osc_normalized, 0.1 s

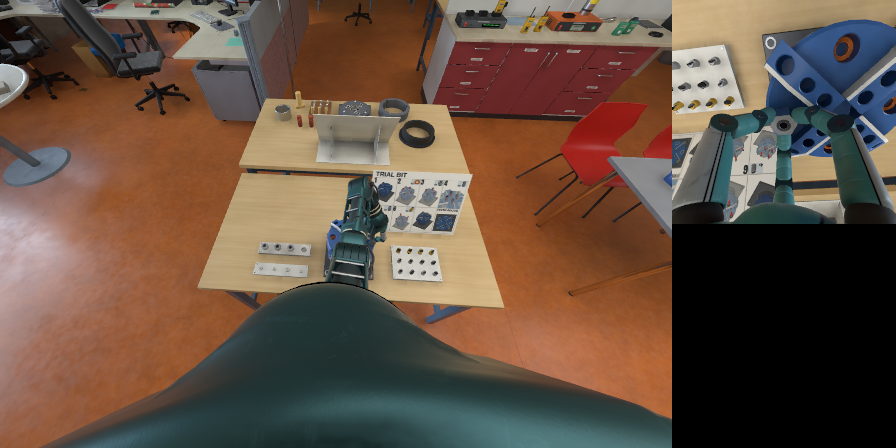R 502 -177 198, 0 0 -100, 71 71 0, 23, tips 0 -20 152, 17 10 152, -17 10 152. Camera 99 -6 962, 52 -5 -85, -9 -100 0

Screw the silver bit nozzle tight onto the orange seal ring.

[0.001, 0.005, 0.005, 0.000, 0.000, 0.000, 0.89, 0.000, -0.033, 0.018, 0.040, 0.019, 0.028, -0.046, 0.015, 0.031]
